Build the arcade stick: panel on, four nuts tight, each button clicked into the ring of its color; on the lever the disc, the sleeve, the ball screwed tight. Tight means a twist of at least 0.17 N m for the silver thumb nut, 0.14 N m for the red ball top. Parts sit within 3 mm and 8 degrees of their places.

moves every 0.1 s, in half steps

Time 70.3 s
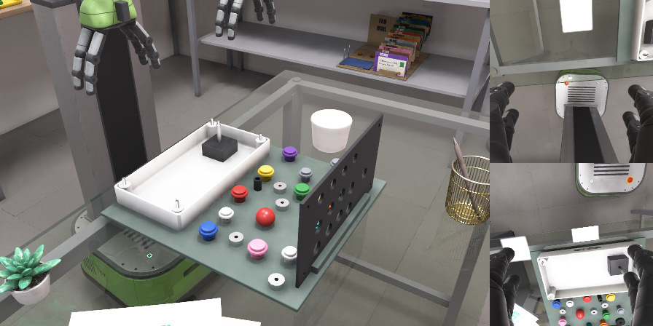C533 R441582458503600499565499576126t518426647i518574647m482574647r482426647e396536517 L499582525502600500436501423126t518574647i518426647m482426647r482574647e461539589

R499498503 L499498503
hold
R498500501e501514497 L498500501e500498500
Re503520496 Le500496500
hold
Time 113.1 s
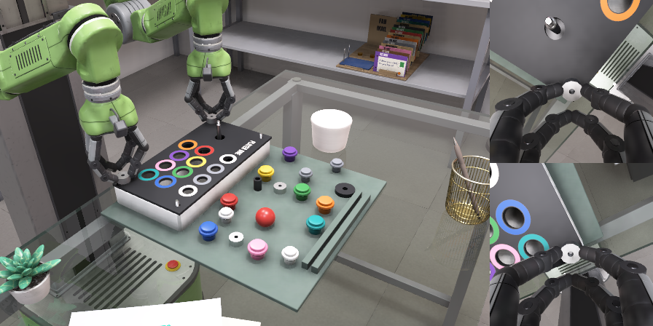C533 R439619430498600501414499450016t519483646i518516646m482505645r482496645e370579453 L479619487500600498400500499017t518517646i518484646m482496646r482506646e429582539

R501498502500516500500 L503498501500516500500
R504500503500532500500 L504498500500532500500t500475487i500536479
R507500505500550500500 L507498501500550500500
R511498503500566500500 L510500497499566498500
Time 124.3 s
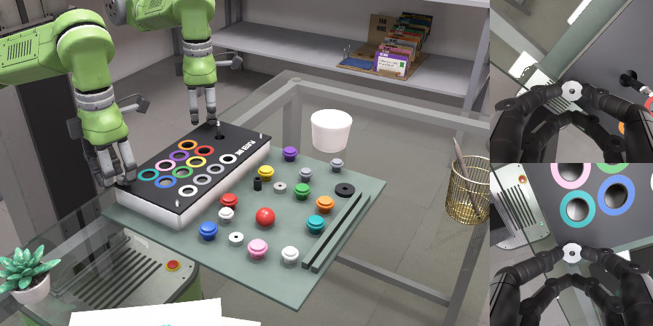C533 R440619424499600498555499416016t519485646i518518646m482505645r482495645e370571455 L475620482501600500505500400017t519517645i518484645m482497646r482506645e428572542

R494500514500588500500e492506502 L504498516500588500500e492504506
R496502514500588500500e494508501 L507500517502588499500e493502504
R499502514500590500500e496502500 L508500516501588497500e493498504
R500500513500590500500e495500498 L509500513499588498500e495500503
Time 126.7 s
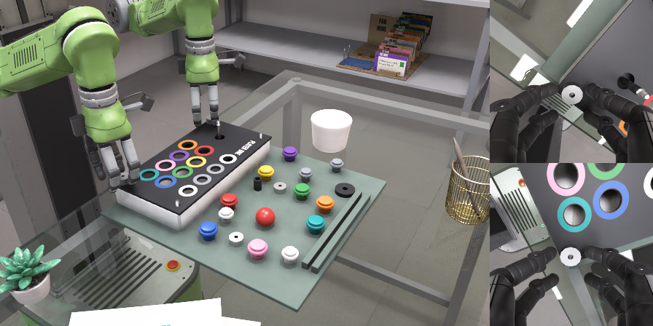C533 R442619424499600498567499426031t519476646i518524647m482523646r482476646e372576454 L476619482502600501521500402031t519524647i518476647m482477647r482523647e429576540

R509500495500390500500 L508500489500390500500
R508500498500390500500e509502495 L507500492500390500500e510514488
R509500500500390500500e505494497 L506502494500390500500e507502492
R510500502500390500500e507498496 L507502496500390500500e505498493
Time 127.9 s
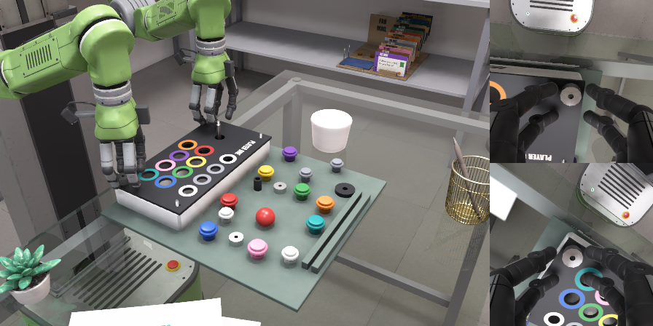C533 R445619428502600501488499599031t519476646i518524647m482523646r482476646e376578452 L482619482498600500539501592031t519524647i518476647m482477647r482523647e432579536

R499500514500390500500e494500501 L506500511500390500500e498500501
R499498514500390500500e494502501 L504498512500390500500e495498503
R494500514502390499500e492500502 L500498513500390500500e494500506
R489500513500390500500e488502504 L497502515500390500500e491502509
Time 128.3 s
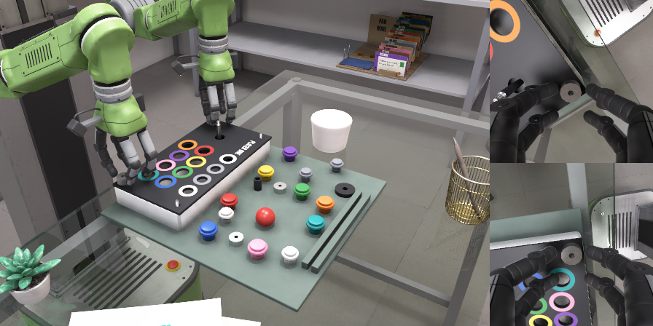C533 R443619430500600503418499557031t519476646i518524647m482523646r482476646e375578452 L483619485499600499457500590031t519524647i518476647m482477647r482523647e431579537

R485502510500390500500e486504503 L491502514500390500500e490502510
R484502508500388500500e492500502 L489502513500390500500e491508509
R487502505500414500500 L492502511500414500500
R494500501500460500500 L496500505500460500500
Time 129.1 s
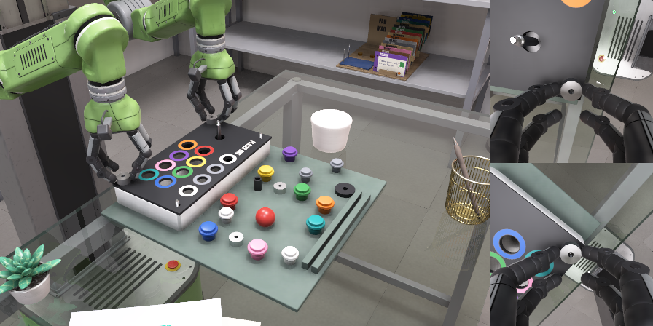C533 R441619431498600502401499490022t519480646i518519647m482519646r482480646e372579453 L481620487500600498409500540021t519518647i518481647m482482647r482518647e429580539

Rt500504500i500495500m500495500r500504500 Lt500499500i500501500m500505500r500495500
Rt500499500i500499500r500504500 Li500500499m500506500r500495500
Rm500495500r500504500 Lm500506500r500495500
Rm500495500r500504500 Lm500506500r500495500
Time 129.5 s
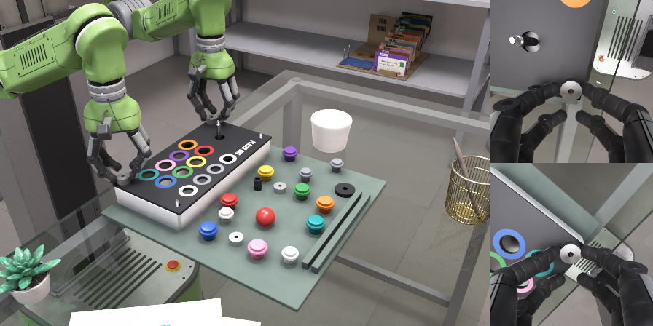C533 R440619431498600502400499490022t519480647i518518647m482513647r482485646e372579453 L481620487500600498409500541022t519518647i518480647m482488647r482513647e429580539

Rm500495500r500504500 Lm500506500r500495500
Rm500495500r500504500 Lm500506500r500495500
Rm500495500r500505500 Lm500505500r500495500
R501500502500506500500m500495500r500505500 L500500500500506500500r500495500
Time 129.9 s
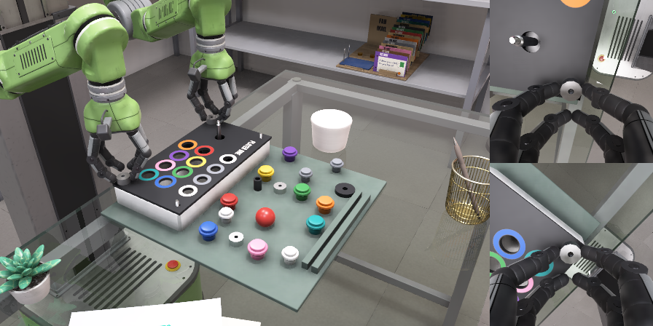C533 R440619431498600502400499491023t519480646i518518647m482507647r482490646e372579453 L481620487500600498409500541022t519518647i518480647m482494647r482508647e429580539

R503500501500516500500m500496500r500505500 L503500501500518500500t500488495i500515494m500514492r500486493
R504500500500532500500r500505500 L504500498500532500500t500478490i500530486m500528482r500473483
R507500501500548500500t500505499i500491497m500493497r500506497 L506498494500548500500t500471485i500539478m500537472r500465473
R509500500499564498500t500515494i500476489m500478487r500521488 L507498492500566500500r500466475
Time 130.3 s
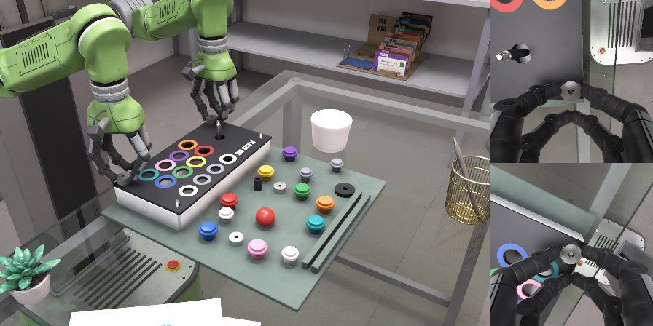C533 R442619431499600503402498520021t519481646i518518647m482505647r482493646e372577453 L482620487499600499425500566017t519516646i518483646m482496646r482505645e430579538

R510498497499578498500t500524489i500463480m500466477r500532478 L508498489499580498500r500466475
R512498496500586500500t500526486i500461476m500464473r500535475 L507498487499586498500r500466476
R511498494500590500500t499526487i500461477 L504498486500588500500
R510498493499590498500 L503498485498588501500
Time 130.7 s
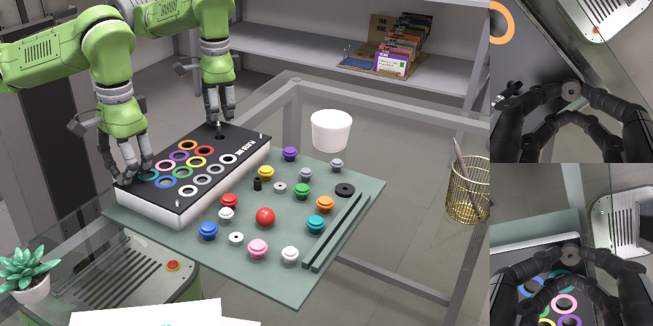C533 R444620430500600502435499576016t519483645i518516646m482504645r482494645e374574452 L484620484499600500481500598017t519516646i518483646m482496646r482505645e432577537

R510498493499588498500m500465474e502492499 L501498486498588501500e504478498
R509498491500588500500t500525487e508488498 L497498486500588500500e502486499
R506498490502590499500 L494498485500588500500
R503498489499590498500 L491498487498590501500
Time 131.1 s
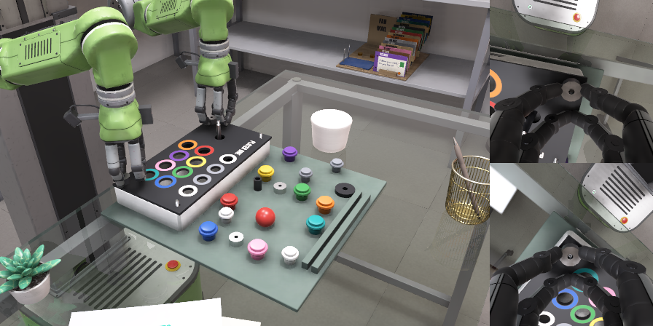C533 R446620429502600502497499600016t519483645i518515646m482504645r482494645e375571452 L484620481498600501547500588017t519516646i518483646m482496646r482505645e433573536

R501498488499590498500e503498501 L488498490498590501500
R498498488499590498500e504508500 L486498491498588501500e497494504
R495498487500588500500 L485498492500588500500
R493498488500588500500e501504502 L484496495500588500500
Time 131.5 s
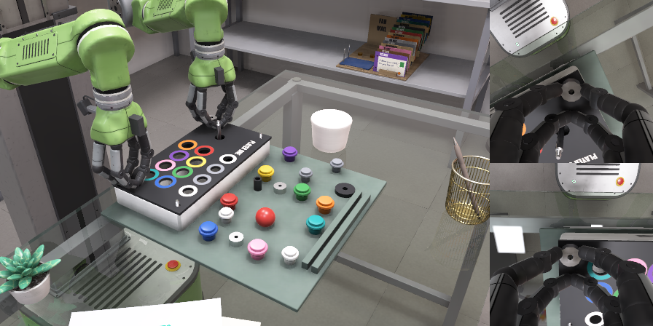C533 R446620426502600500560499580016t519483645i518515646m482504645r482494645e375570452 L482620479499600502592500539017t519516646i518483646m482496646r482505645e432571536

R491498487500590500500e499504503 L484498500500588500500e497494504
R489498488500590500500e496500502 L485498501500588500500e495502507
R488498490498588501500e495498503 L485500501500588500500e495500507
R486496491498590501500e493500504 L485500506501588502500e493498508
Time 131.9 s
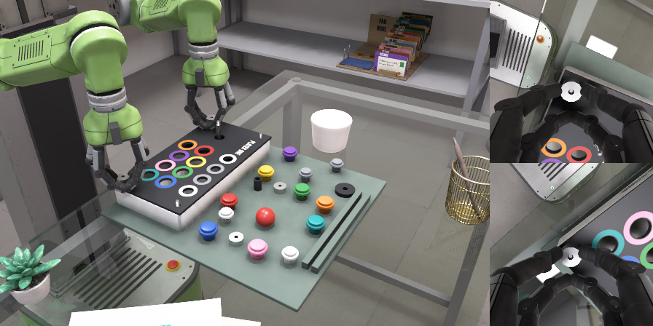C533 R445620424502600499597499525015t519484645i518515646m482504645r482494645e374570453 L479620478500600501596500472017t519516646i518483646m482496646r482505645e431571538

R486498494498590501500e489498506 L487498509501588502500e494500510
R483498498498588501500e488500507 L488500511500588500500e490500512
R481498499498588501500e488502507 L490500515500588500500e490500512
R480498501500590500500e488502507 L491500516502588499500e492504511
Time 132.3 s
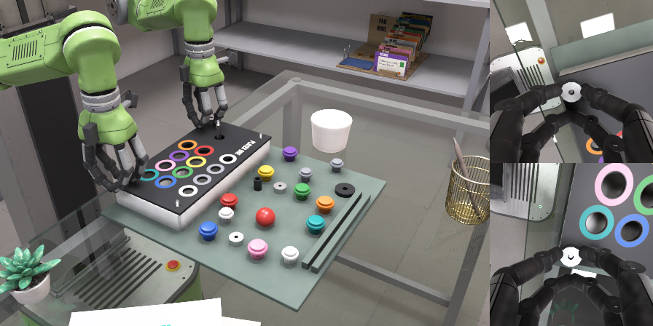C533 R443620423500600498591499458016t519484645i518516646m482504645r482494645e372571454 L476620480501600501558500418017t518516646i518483646m482496646r482505645e430571540

R482498505500590500500e489502506 L493502517502588499500e492504511
R484498508499588503500e490504503 L496500518500590500500e491504509
R487498509499588503500e490506503 L498500517500588500500e492508506
R488498511500588500500e490506503 L500500518502588499500e494504506
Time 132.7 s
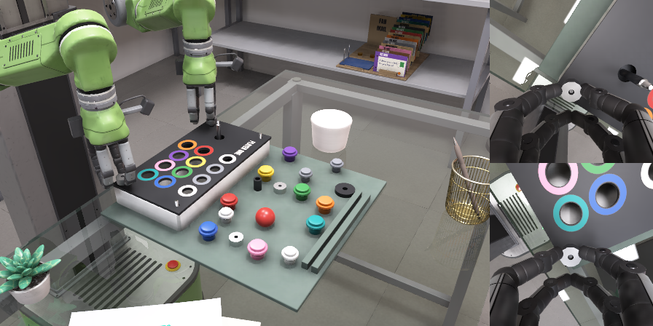C533 R440620424499600498544499410015t519484645i518515646m482504645r482494645e370572455 L475620483501600500493500400017t519516646i518483646m482496646r482505645e428572542

R489498513500588500500e490504503 L504498516502588499500e495500503
R491498514501590502500e492502502 L506498515502588499500e496502500
R496498514501590502500e494496501 L508500514500588500500e496496500
R498498513500588500500e496496500 L511500512500588500500e496486500
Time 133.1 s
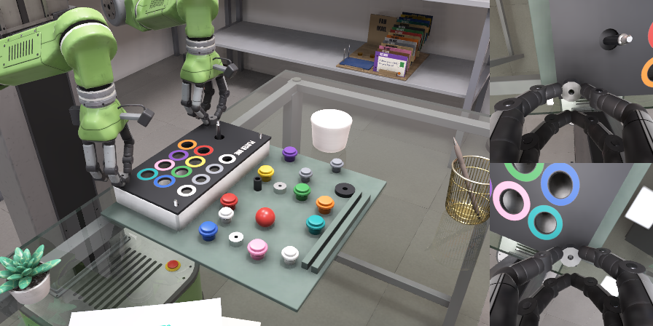C533 R439620427497600500478499402015t519484645i518515646m482504645r482494645e368572455 L476620486501600499432500426017t519516646i518483646m482496646r482505645e427572543

R499498512500588500500e496494500 L512500510502588499500e497482499
R500498509500568500500t500513495i500480491m500480489r500519490e497492499 L510500506501568497500t500485494i500520492m500520489r500481490
R500498504500532500500t500501500i500500501m500499500r500501500 L505500502499532498500t500501500i500501500m500501500r500499500
R496498502500508500500t500499500i500501500m500501500r500499500 L501500502500508500500i500499500m500499500r500501500
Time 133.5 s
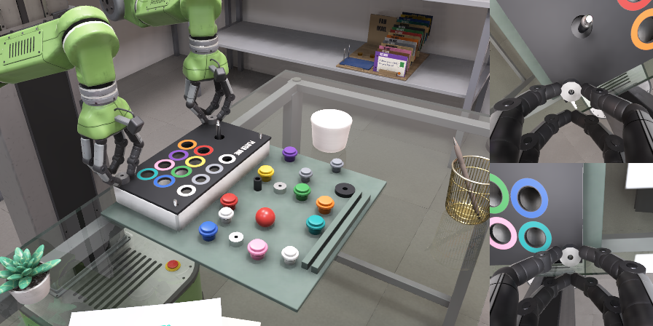C533 R438620428497600500442499419018t519482646i518517647m482505646r482493646e368571455 L477620487501600499409500459019t519517647i518482646m482494647r482507646e426569543

Rt500499500i500501500m500501500r500499500 Lt500501500i500499500m500499500r500501500
Rt500499499i500501499m500501499r500499499 Lt500501499i500499499m500499499r500501499
Rt500498499i500502499m500502499r500498499 Lt500502499i500498499m500498499r500502499
Rt500492500i500507500m500511500r500489500 Lt500509500i500491500m500488500r500512500
Rt500490501i500507500m500516501r500486501 Lt500510501m500484501r500514501
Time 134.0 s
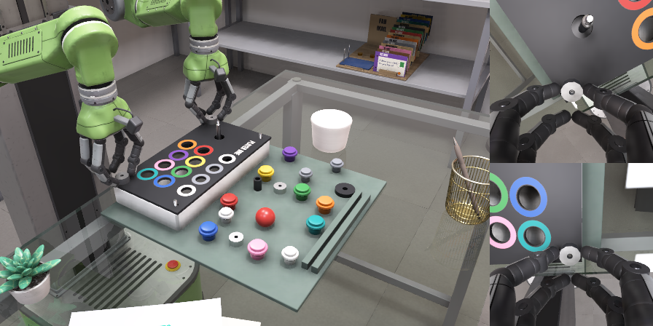C533 R438620428497600501442499419026t519478645i518520646m482509646r482489645e367571455 L477620487501600499409500459027t519521646i518478646m482490646r482510646e426569543

Rt500494501i500504500 Lt500507501i500495501r500513501
Rt500500501i500501500m500509500 Lm500492500
R500498496500476500500t500503500m500504500r500497500 L496500497500474500500t500502500i500502501
R499498489500430500500t500504500 L491500491500430500500i500503500
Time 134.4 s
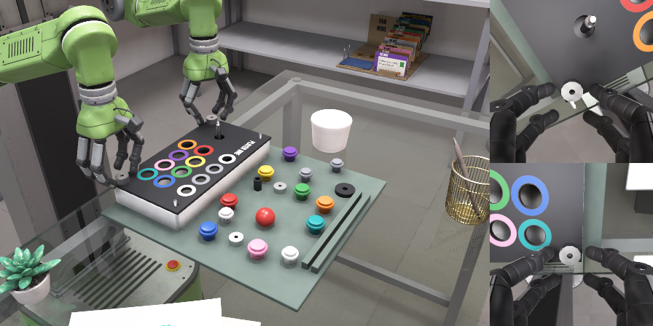C533 R438619428497600500448499414034t519474646i518524646m482523646r482477646e368571455 L477620487501600499413500451038t519528647i518473647m482477647r482523647e426570543

R499498485500400500500 L491498487500400500500t500501500i500503500
R503498485500392500500e514528497 L492496486500392500500t500499500e505510497
R507498487500390500500 L494498485500390500500t500497500
R508498489500390500500 L498498488500390500500t500496500
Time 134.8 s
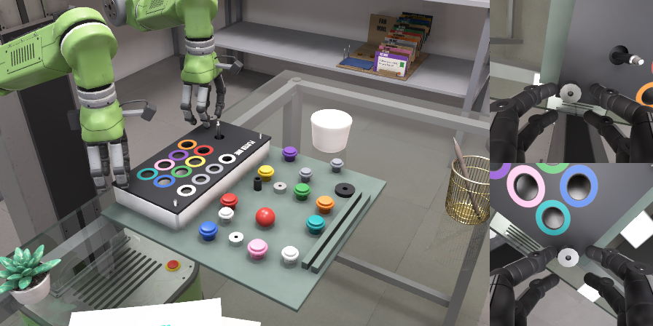C533 R440619425498600498525499403032t519476646i518524646m482523647r482477646e371576454 L476620483502600500473500404035t519527647i518476647m482477646r482523647e428573542

R508498494500390500500 L503498489500390500500t500496500
R509500495500390500500 L504500491500390500500
R511500499500390500500 L507500492500390500500
R510500502500390500500e509494495 L508498494500390500500
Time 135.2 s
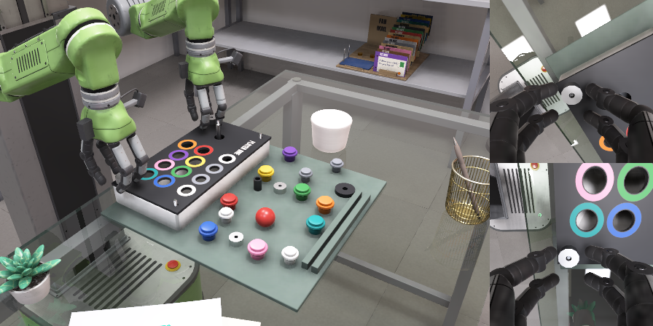C533 R443619425500600497589499454032t519476646i518524646m482523647r482477646e374580453 L477620481501600501554500416031t519524647i518476647m482477646r482523647e430578539

R509498500500390500500e505486497 L509498495500390500500e510506488
R507498501500390500500e505492497 L509498495500390500500e506496490
R508500502500390500500e505498497 L508498498500390500500e507496492
R507500505500390500500 L509498500500390500500e505496493
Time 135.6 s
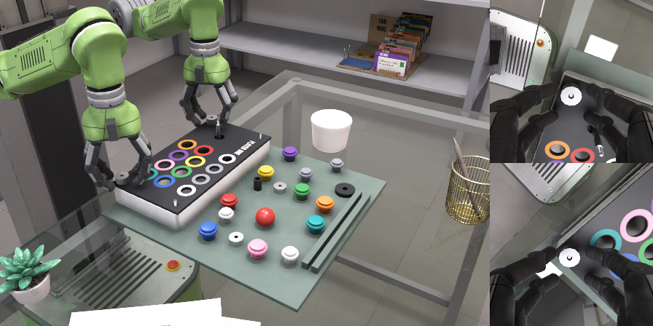C533 R444619426502600498593499536032t519476646i518524646m482523647r482477646e375578452 L480619480500600502599500485031t519523647i518476647m482477646r482523647e432578537

R507498505500390500500e504500498 L510500502500390500500e503502494
R506498506500390500500e502494499 L508500502500390500500e503502496
R504500507500390500500e502496499 L507498505500390500500e501500497
R505500509500390500500e500500500 L506500508500390500500e500502500
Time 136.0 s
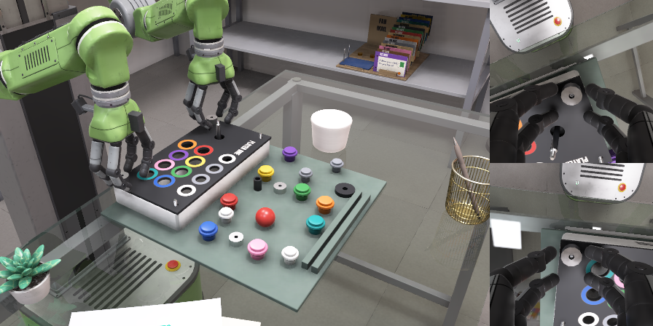C533 R445619428502600500536499593032t519476646i518524646m482523647r482477646e376578452 L482619481499600501577500563031t519523647i518476647m482477646r482523647e432579536

R503498510500390500500e499502498 L506500508500390500500e498500501
R501498511500388500500e496502500 L506500508500390500500e498500501
R498498513500390500500e494500501 L506500511500390500500e496500502
R496498514500390500500e492498502 L502500512500390500500e496500505
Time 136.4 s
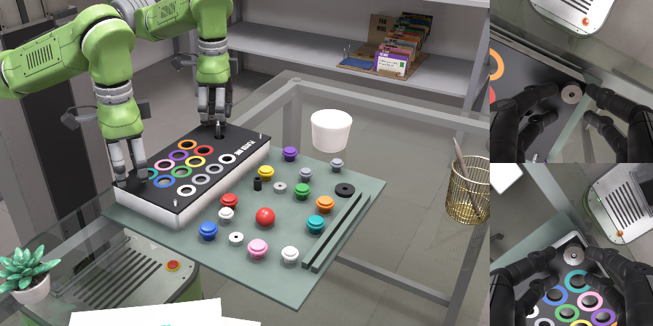C533 R444619430501600502454499589032t519476646i518524646m482523647r482477646e375578452 L483619483498600500504500600031t519523647i518476647m482477646r482523647e432579536

R493500513500390500500e490502503 L499500514500390500500e492500506
R488502511500390500500e488504504 L497500515500390500500e490500507
R485502510502390499500e484502504 L494500514500390500500e491502509
R486502508502390499500e490498503 L490500515500390500500e488504511
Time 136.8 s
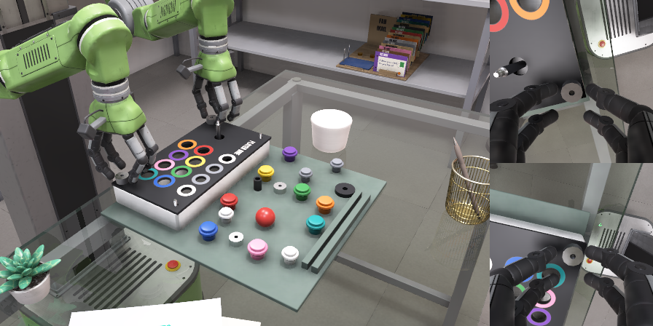C533 R442619431499600503403499525032t519476646i518524646m482523647r482477646e373578453 L482620486499600498428500570031t519523647i518476647m482477646r482523647e430579538

R489502506500414500500e494498501 L490502512500414500500e490506510
R495500503499460498500 L494500506500458500500
R498500501500490500500t500504500i500495500m500495500r500504500 Lt500495500i500505500m500505500r500495500
hold
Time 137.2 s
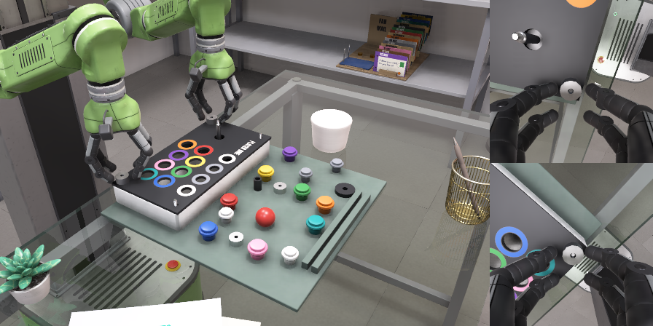C533 R440619431498600502401499485030t519477646i518523646m482522647r482477646e371578453 L480620488500600498407500536029t519522647i518477647m482477646r482523647e429580539

Rt500504500i500495500m500495500r500504500 Lt500495500i500505500r500495500
Rt500504500i500501500m500495500r500504500 Lt500495500i500505500m500505500r500495500
Rt500504500i500501500m500495500r500504500 L500500500t500495500i500500499m500505500r500495500
Rt500504500m500495500r500504500 Lt500501500m500505500r500495500
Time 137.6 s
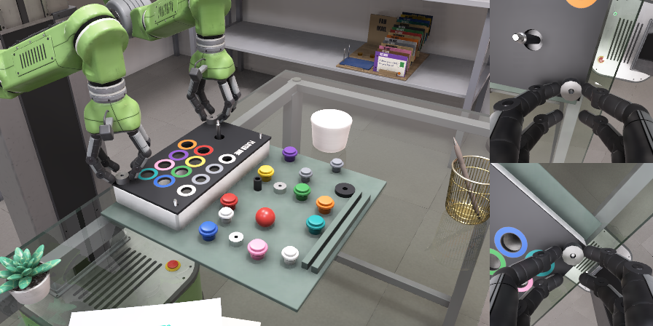C533 R440619431498600502401499486023t519483646i518522647m482516647r482482646e371578453 L481620488500600498407500537021t519517647i518481647m482483647r482516647e429580539

Rt500504500m500495500r500505500 Lt500501500m500505500r500495500
Rt500499500m500495500 Lm500505500r500495500
Rm500495500r500505500 Li500499501m500505500r500495500
Rm500495500r500505500 Lm500505500r500495500
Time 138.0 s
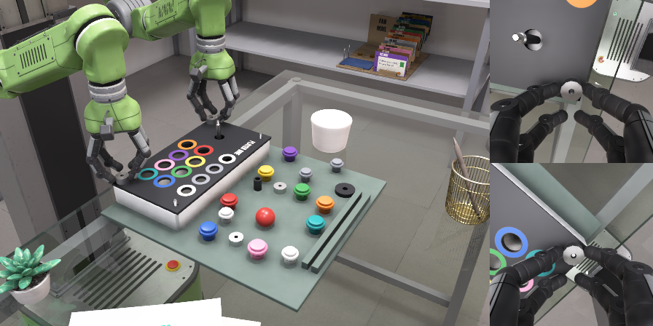C533 R441620431498600502401499486023t519483646i518522647m482510647r482487646e371578453 L481620488499600498407500537023t519519647i518480646m482489647r482511647e429580539

Rm500495500r500505500 Lm500505500r500495500
R498498501i500499500m500495500r500505500 Lm500505500r500495500
Rr500505500 Lt500493498i500509498m500507497r500492497
Rt500501500i500497499m500498499r500501499 Lt500481492i500524490m500521487r500478487
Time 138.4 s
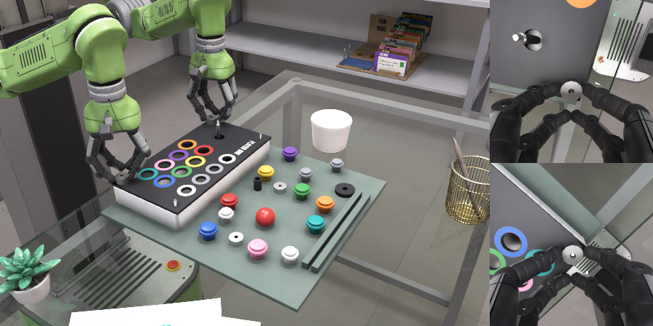C533 R440619431498600502401499486023t519483646i518522647m482506647r482492647e371578453 L481620488500600498407500537022t519518647i518480647m482493647r482506647e429580539

Rt500512496i500481494m500483491r500516492 Lt500473486i500536480m500533476r500467476
R500500500499506498500t500504500i500494499m500498499r500504499 L500498500500506500500t500472485i500538478m500535475r500465474
R503500501499516498500t500504499i500493498m500492497r500507497 L502498499500516500500
R505500502500532500500t500514494i500478491m500478488r500522489 L505498497499532498500i500537479
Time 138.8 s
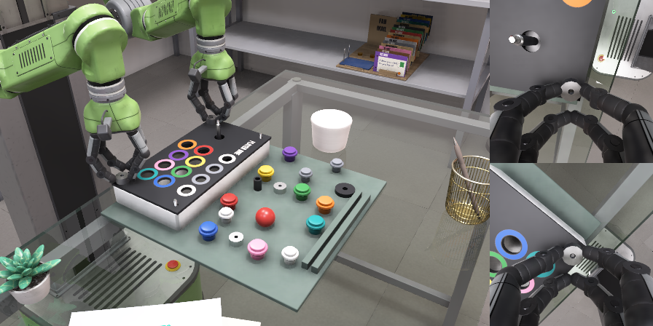C533 R441619431499600502400499492020t519485647i518520647m482505647r482493647e371578453 L481620487499600498409500542017t519515646i518483646m482495645r482504645e429579539

R504500500500550500500t500524487i500464481m500465476r500534477e508500498 L507498496499550498500
R508500498500564500500t499525486i500461478m500463473r500536474 L508498494500566500500
R510500497500578500500t499526486m500463473r500537474 L509498491500578500500
R510500497500586500500 L508498489500586500500
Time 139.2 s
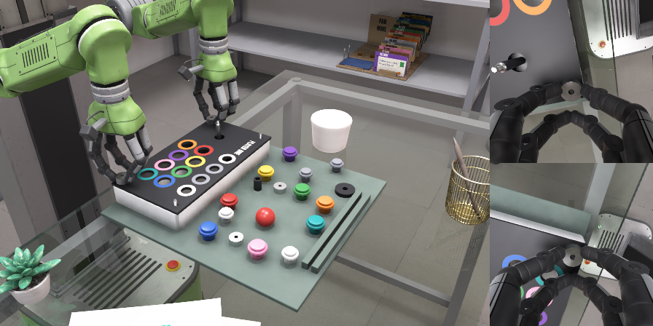C533 R442620431499600502407499538015t518486645i518518646m482503646r482494646e373577452 L483620486499600499439500579017t519516646i518483646m482495645r482504645e430577538

R510500497500586500500 L505498488500588500500
R509500495499586498500 L504498486498590501500
R508500494499588498500e500494500 L502498487498590501500e504478498
R507500492502588499500 L498498488500588500500
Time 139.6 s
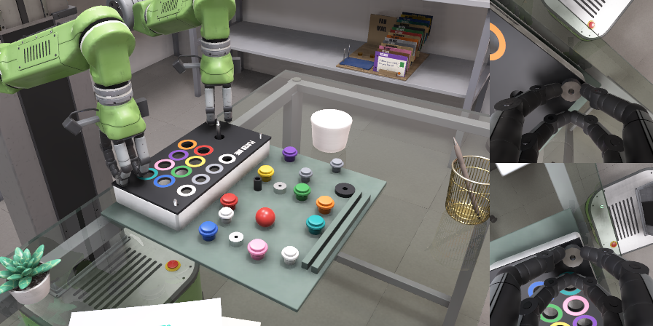C533 R444620430501600502450499586015t518486645i518518646m482504646r482494646e374574452 L484620484498600500503500600017t519515646i518483646m482495645r482504645e432573536

R506500490502586499500 L495498487499588498500
R503500489499586498500 L493496488498588501500
R503500489499588498500 L491498487498588501500
R502500487500588500500e504494500 L490498490500588500500e501496502
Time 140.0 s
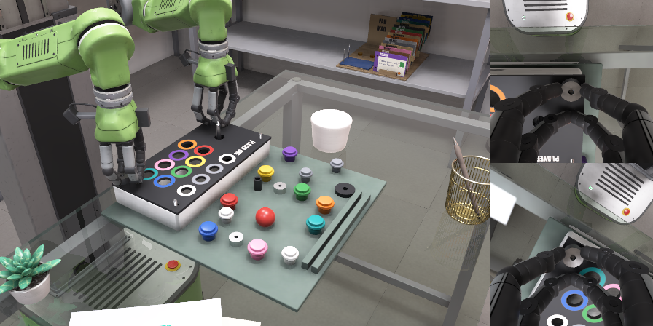C533 R445620428502600501513499599015t518487645i518518646m482504646r482494646e374570452 L483620480499600501565500576017t519516646i518483646m482495645r482504645e432570536

R500500487499588498500e503500501 L488496490500588500500e500502500
R498498488499588498500e499502503 L487498493501590502500e499500503
R494498489500586500500e496502502 L486498496501588502500e497500504
R493500490500588500500e496504502 L484498500500588500500e495496507
